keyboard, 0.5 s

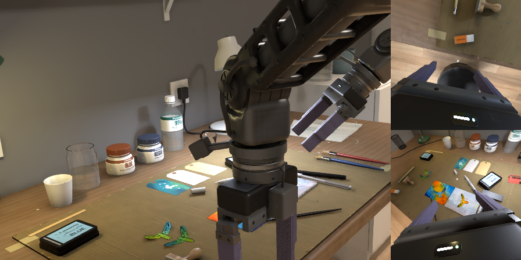R 219 301 975, -72 69 2, 3 0 100, 110. L 65 357 535, 0 100 0, 67 0 74, 110. Camera 1176, -2 27 96, 100 6 0

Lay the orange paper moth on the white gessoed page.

esc
